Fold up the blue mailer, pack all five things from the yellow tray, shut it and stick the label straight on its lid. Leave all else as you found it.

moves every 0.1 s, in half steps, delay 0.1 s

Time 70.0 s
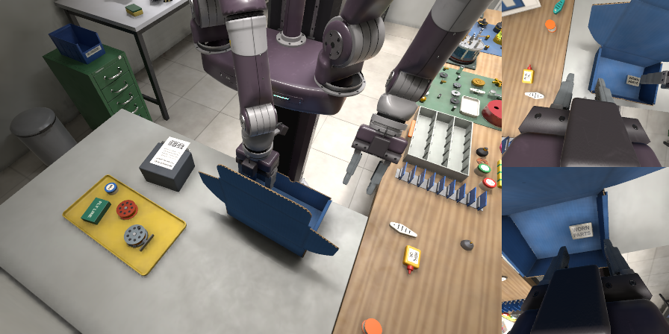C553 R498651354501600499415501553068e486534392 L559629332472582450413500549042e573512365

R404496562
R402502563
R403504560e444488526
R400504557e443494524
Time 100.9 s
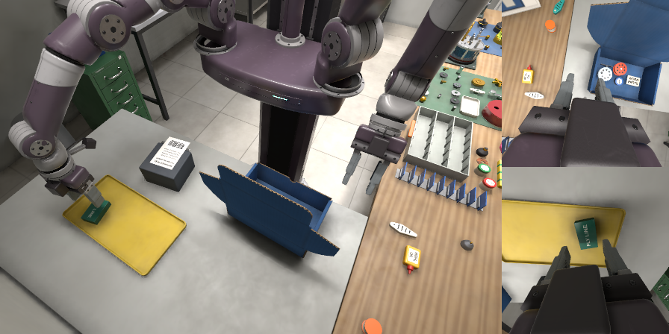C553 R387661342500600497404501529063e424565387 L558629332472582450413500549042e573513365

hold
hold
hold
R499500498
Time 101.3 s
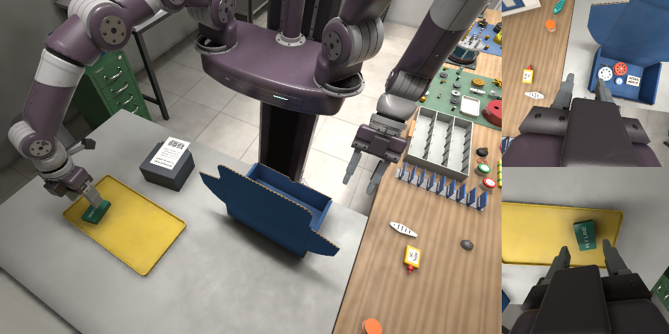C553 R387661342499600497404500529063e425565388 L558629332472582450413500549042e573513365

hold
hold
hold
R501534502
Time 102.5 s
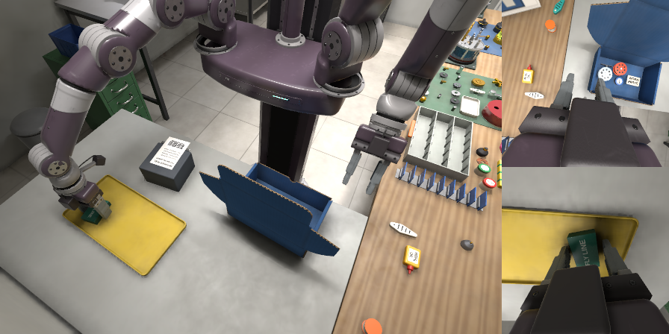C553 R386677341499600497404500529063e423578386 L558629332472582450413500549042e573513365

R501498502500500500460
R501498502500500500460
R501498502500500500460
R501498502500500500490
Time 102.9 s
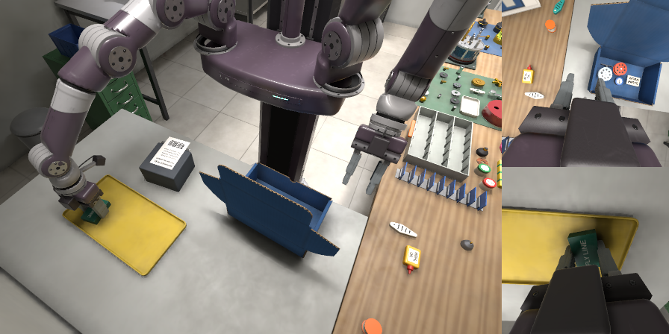C553 R386677341499600497404500529044e423578386 L558629332472582450413500549042e573513365

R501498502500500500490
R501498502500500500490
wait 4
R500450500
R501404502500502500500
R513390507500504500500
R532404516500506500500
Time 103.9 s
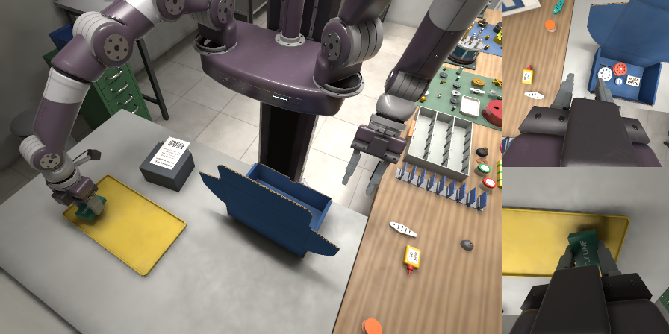C553 R387664341499600496405500530045e425564387 L558629332472582450413500549042e573513365

R561436526502508499500
R586468539502508499500
R597486547502506499490
R601492548502506499490
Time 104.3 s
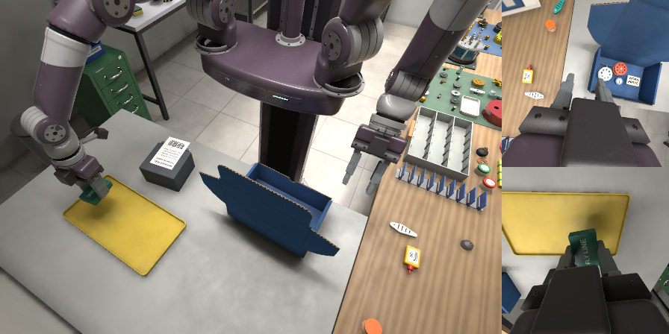C553 R401653347498600496406499535044e434547391 L558629332472582450413500549042e573513365

R602496550500508497490
R603496552500508497500
R603494552503508498500
R603494552503508498500
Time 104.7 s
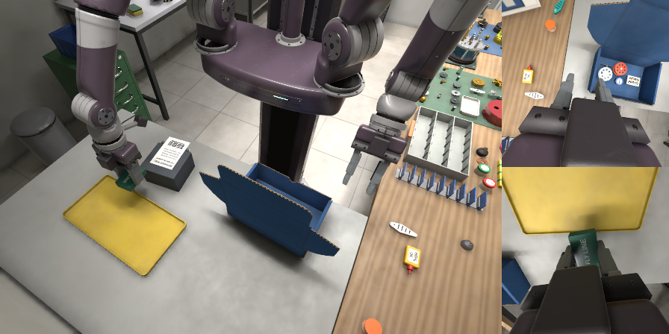C553 R422652357498600496409499540044e446538395 L558629332472582450413500549042e572513365

R602496550500506497500
R604496549503506498500
R603496552509508495500
R604496549514508495500
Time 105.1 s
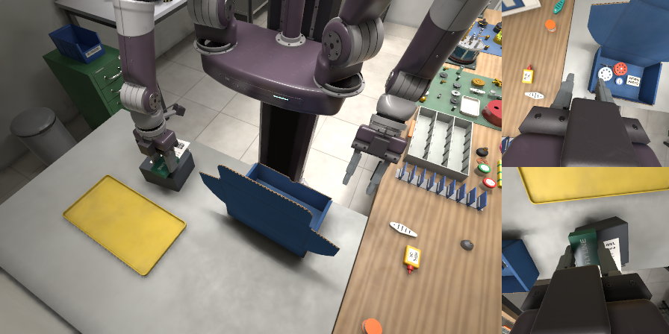C553 R441652366498600498410499545044e454533398 L558629332472582450413500549042e572513365

R604496533511508494500e556492504
R604496513506506495500e561498503 Le504500495
R603496486500506500500
R601494460492508503500
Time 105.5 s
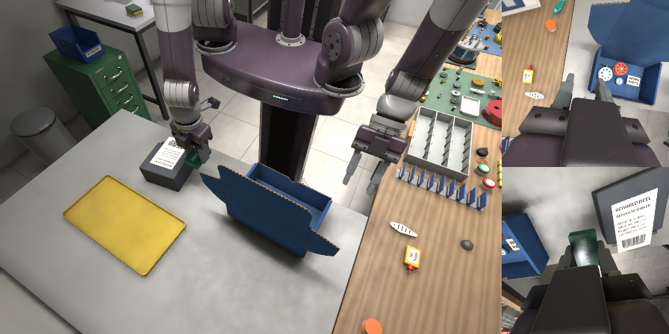C553 R466651372499600505413497550044e471531399 L558629332472582450413500549042e573512365

R598496447488506501500
R596496444489504499500
R593496443492502496500
R590498443
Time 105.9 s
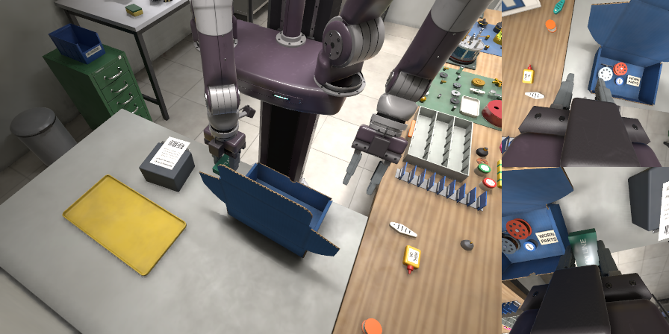C553 R484651363497600499415498553044e480533397 L558629332472582450413500549042e573512365

R584512448
R576532454
R547564469
R518588484
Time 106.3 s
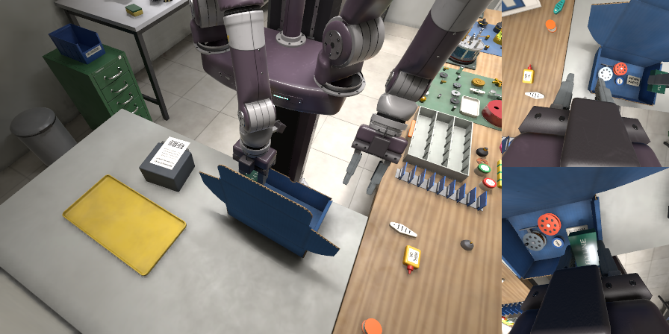C553 R503655350497600498415499553044e492544389 L559629332472582450413500549042e573512365

R503578498
R501554502
R500534503
R500524503500500500515
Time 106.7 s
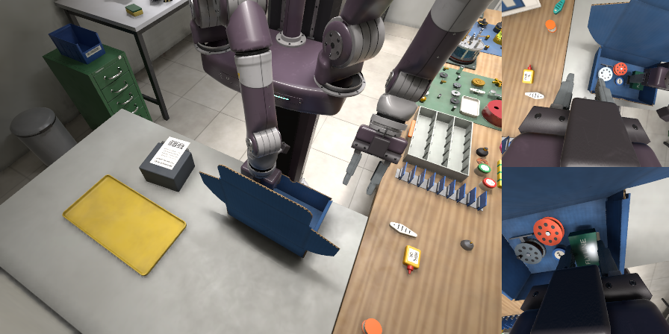C553 R504670349498600498415500553044e494554384 L558629332472582450413500549042e573512365

R498512501500500500509
hold
hold
R500498503
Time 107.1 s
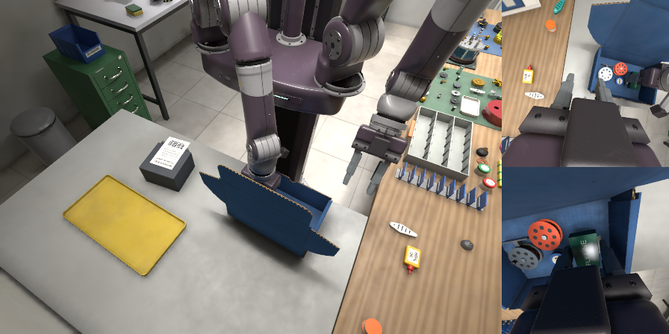C553 R504673349498600498415500553053e494556384 L558629332472582450413500549042e573512365

hold
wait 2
R500470503
R502438506
R503414508500500497500
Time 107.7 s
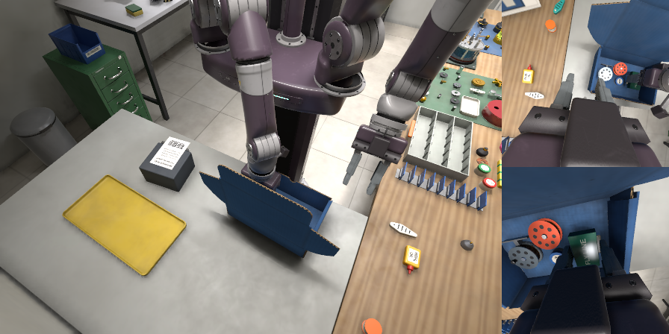C553 R504669349498600497415500553053e493550386 L558629332472582450413500549042e573512365

R499406511499500496500
R486418521492500493500
R474438532481500492500
R459452539473500491500
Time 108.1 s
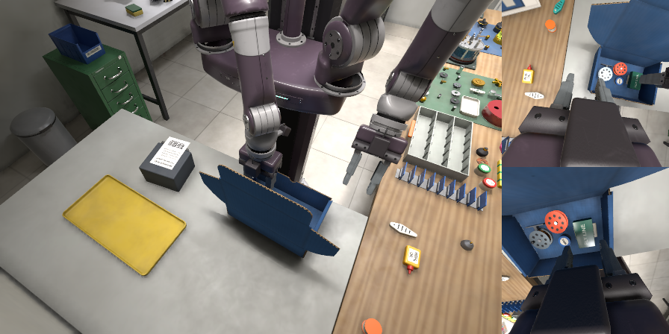C553 R503651352502600492415506553053e488535396 L558629332472582450413500549042e573512365

R449458539467500493460
R442460530468498497460
R439462519470496500468
R448472508474494502500e462504582
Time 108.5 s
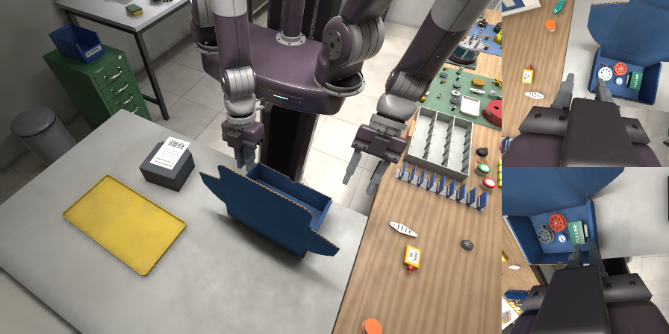C553 R492642359507595469415522548013e480527411 L558629332472582450413500549042e573513365

R468484502485496504500e479510552 Le500500500
R487494500
hold
hold
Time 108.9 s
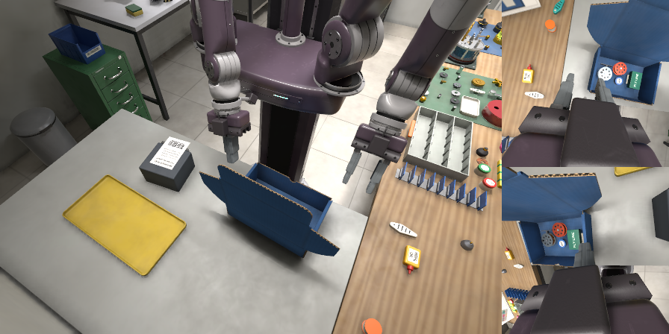C553 R487640359507592460414525544000e477528418 L558629332472582450413500549042e573513365

R498498501
hold
hold
hold
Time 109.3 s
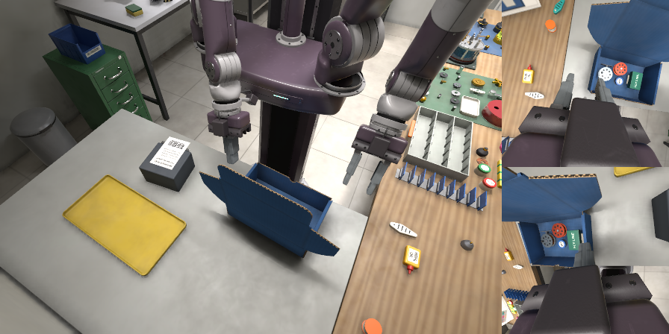C553 R487640359506592460414525544000e477528418 L558629332472582450413500549042e573513365

B499501500
B493507500
B484516500
B475525500
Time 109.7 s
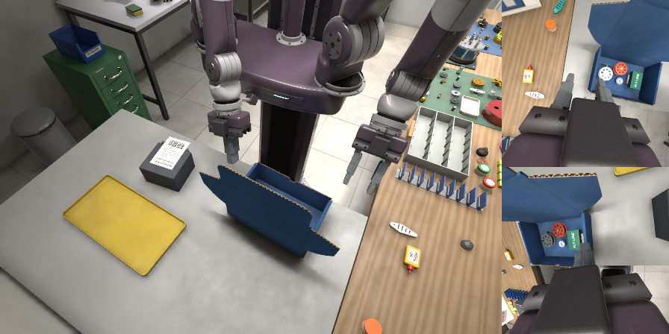C553 R488640360507592461414525544000e481528419 L560629332473582450413501549042e577512366

B468533500
B461540499
B457544499
B455545500
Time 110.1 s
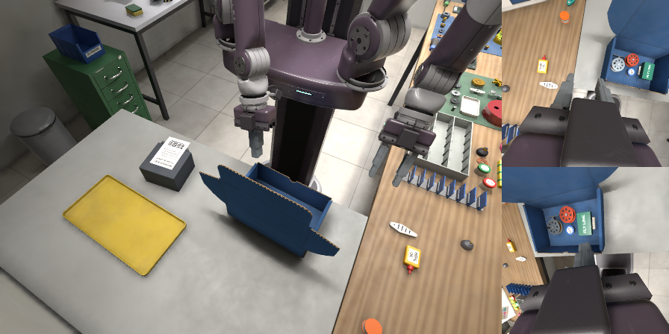C553 R509640366506592460414525544000e503528426 L581629338472582450413500549042e599512372

B456545500
B458542499
B463538499
B469532500
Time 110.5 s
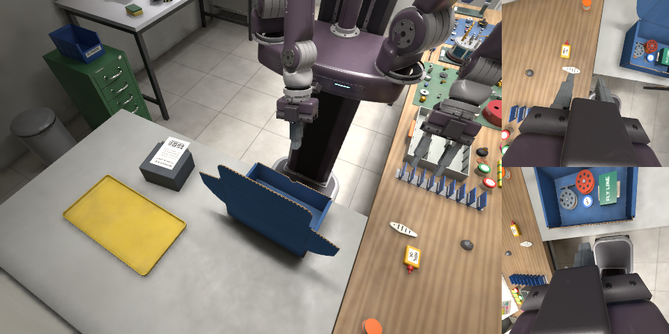C553 R532640372506592461414525545000e522528431 L604629344472582450413500549042e618513377

B477523500
B486514500
hold
hold
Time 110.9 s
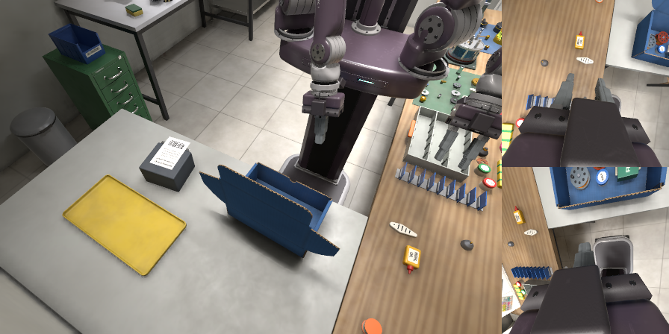C553 R547639376506592460414525545000e537528435 L619629349472582450413500549042e632512381

hold
hold
hold
hold
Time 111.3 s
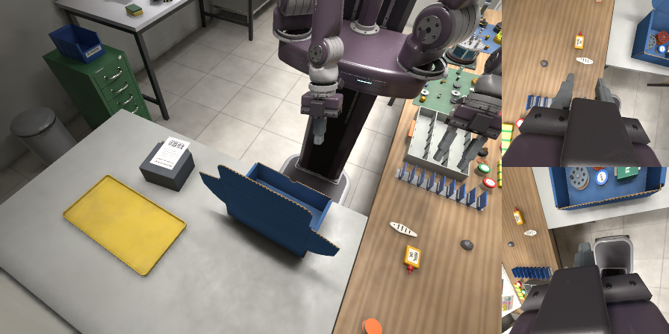C553 R546640376506592461414525545000e537528435 L617629348472582450413500549042e632512381

hold
hold
R504488479492496496500 L460494475497516500503e474502492
R511476459482492494500 L425492449494530502500
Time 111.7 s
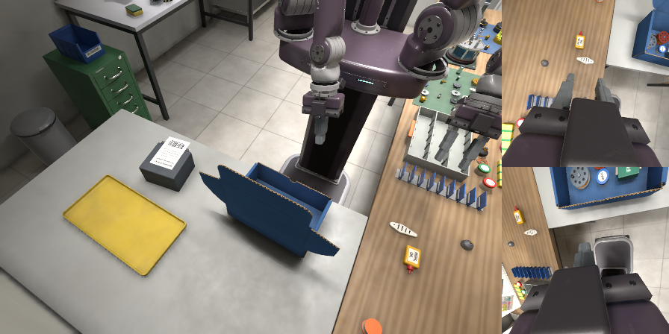C553 R546640376506592461414525545000e537528435 L618629348472582450413500549042e632513381

R511472449478492494500 L409492439491536502500
R507470447476492496500e496502498 L406490439490536500500
R505466448476492496500e497498492 L406490441490536500500
R503464449476494498500e497498492 L405492443487534500500
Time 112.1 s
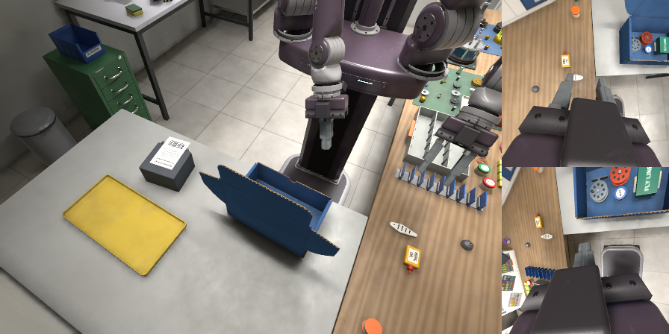C553 R549633364513584447413535534000e536528434 L598627334459579454429504570045e619514373

R497464451477496500500e498502497 L406490444484534499500
R490462452477496503500e496500495 L409486444484534499500
R483458452478498507500e497496492 L409484442483534498500
R476458453479500512500 L410484440482532496500
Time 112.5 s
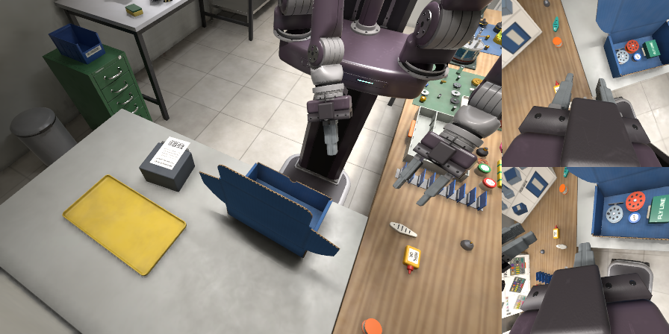C553 R548626353514574434411539525000e535528433 L578625322449575458449512585045e609517367

R467460455481500515500 L417486443479530496500
R462460458482502516500 L424486445479530496500
R459458461484504518500e499470463 L433488453487530493500e477528490
R458460462486504521500e499462453 L444492460497530492500e481528489
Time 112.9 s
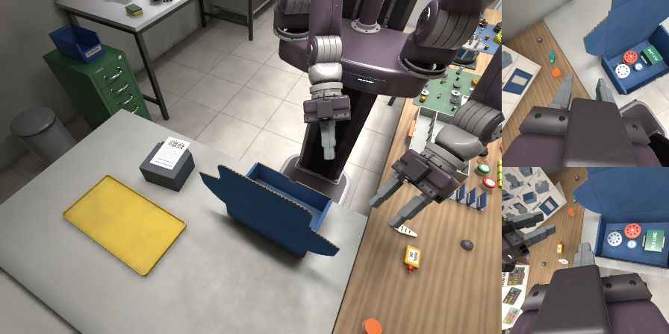C553 R541617343506565424408532520000e534525430 L561623309443572461470526592045e602521364

R453462463489504521500e499486476 L455496469505530491500e483522475
R451460467489506521500e494490489 L464500477513532490500e492508483
R451458473489508521500 L471502485515532491500
R449460474490508523500 L476504488515532491500
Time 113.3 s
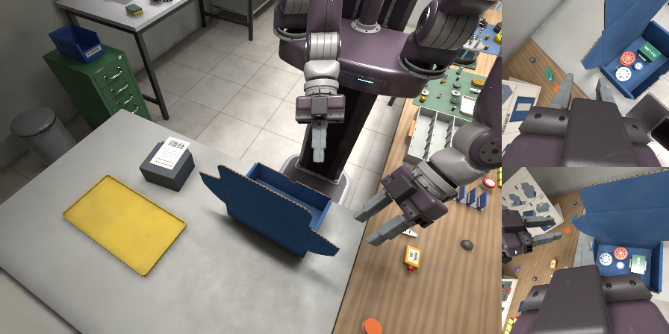C553 R531609335494559419404519521000e533522426 L552623303441578479494522597045e598527358

R449460474492508522500 L480504490515532491500
R449466474493508521500 L481504492515532491500
R451472467495506516500 L482504494514532492500
R452478458497506512500 L482504494515532493500
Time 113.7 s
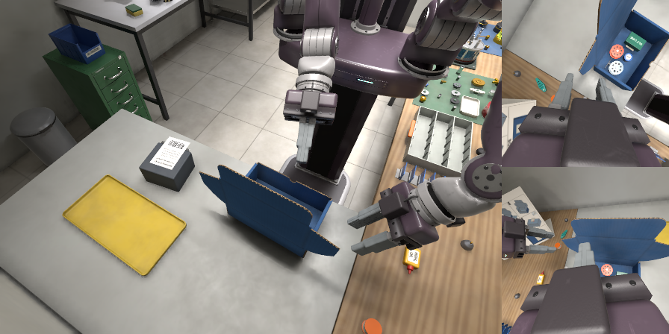C553 R520602328481552417403505526000e532521423 L547624300445583503518509598045e595535351

R456486453499504508500 L484502492516532495500
R457492452499502506500 L483502491515532496500
R461496450 L480500490514532499500
R463498450 L482500494514530499500
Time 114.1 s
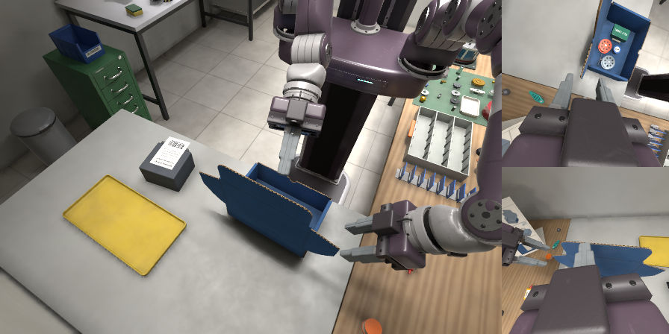C553 R510599317476551417404500528000e528524416 L544625298452584525542497591045e591552343

R477500470 L490500500509520498500
R494498492
R501494504
L501496504500500503500
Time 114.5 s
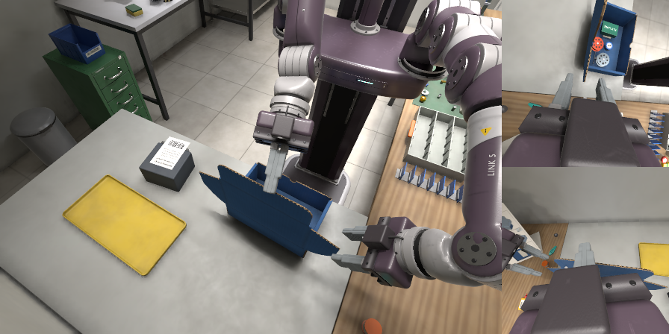C553 R506600311476551417404500528000e527526413 L542626297457583535552491585045e589562340

L500498503
hold
hold
hold
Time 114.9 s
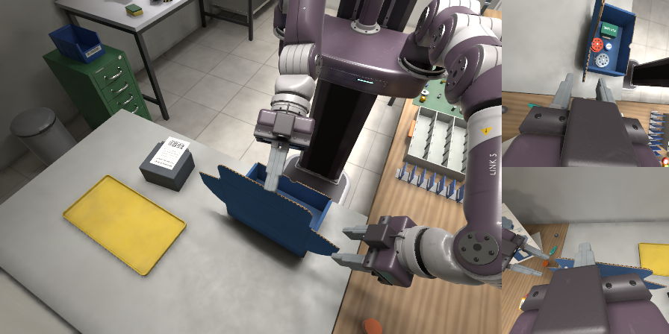C553 R506599312476550417404500528000e527526413 L542626297456583535552492585045e589563340

L501496507
R502496506
hold
hold
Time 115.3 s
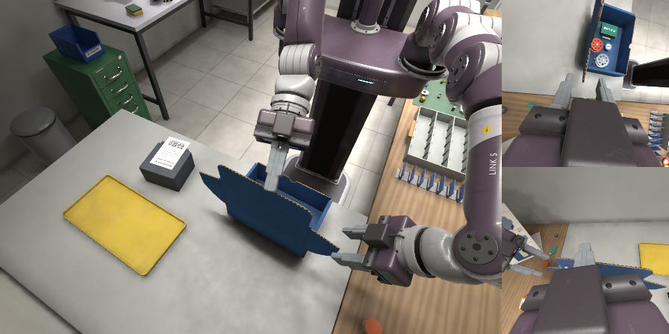C553 R507599312476550417404500528000e527526413 L542625297456583535552492585045e589562340

hold
L491518515498496501500
R500498503 L484536525498494501500
L482534526
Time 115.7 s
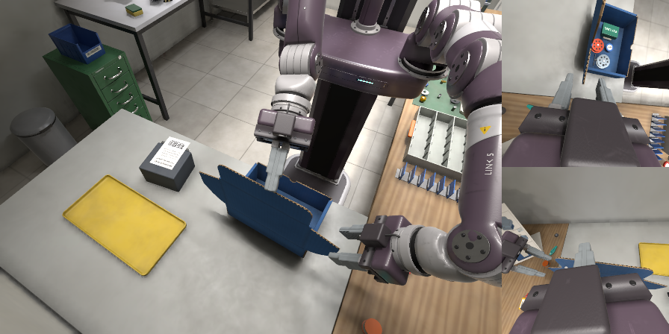C553 R507599312476550417404500528000e527526413 L540628299455582534551492586045e589561341

L486522518
L492512509
hold
hold
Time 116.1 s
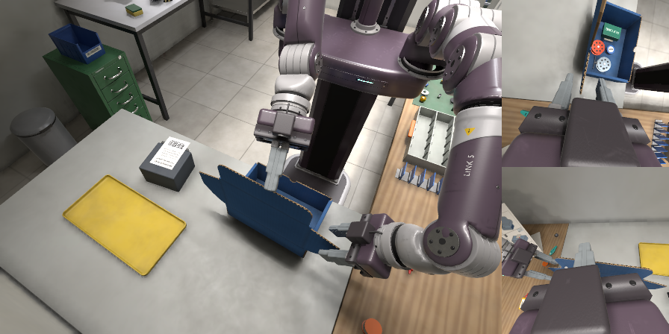C553 R507599312476550417404500528000e527526413 L538633301455583534550492586045e587560342

L501496504499500498460
L501496504499500498460
L500498503500500500464
hold
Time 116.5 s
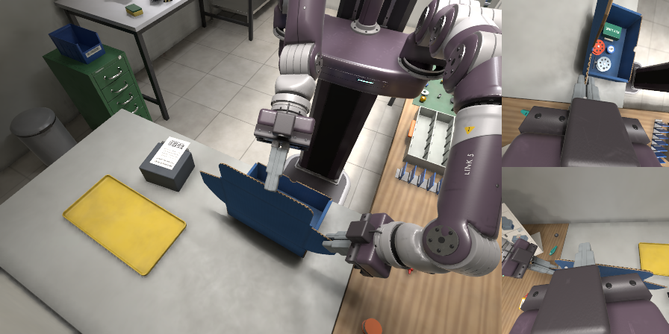C553 R507599312476550417404500528000e527526413 L538633301455583533550492586003e587559342

hold
hold
hold
hold
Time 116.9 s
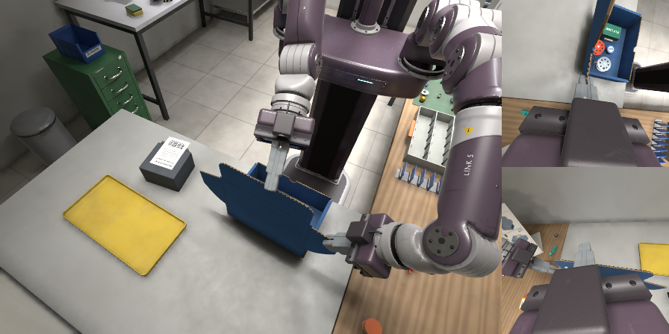C553 R507599312476550417404500528000e527526413 L538633301455583534550492586002e587560342

R497500500
R491514489
R486528478
R492532486
R502526506
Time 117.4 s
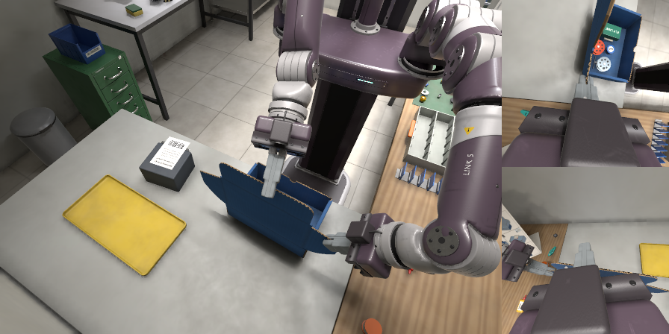C553 R505604308476551417404500528000e526530409 L538633301455583534550492586002e587560342

R519510531
R532498551
R538506562
R538522565
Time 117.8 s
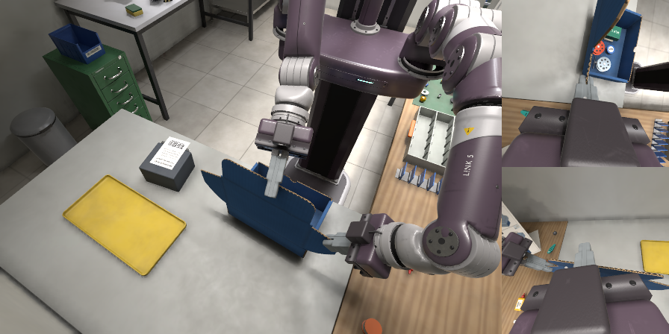C553 R509605315476550417404500528000e528527414 L538633301455583534551493586002e587559342

R531542557
R526558546
R515566532
R506560518
